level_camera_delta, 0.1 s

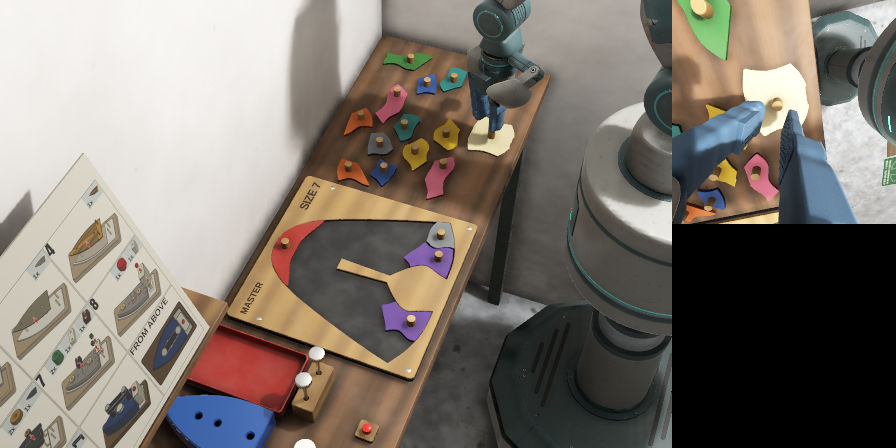R 240 1279 1263, 3 100 -5, 61 -6 -79, 22. Camera 1336, -4 78 63, 100 5 0

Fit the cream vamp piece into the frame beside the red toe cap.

R504507504501502499500
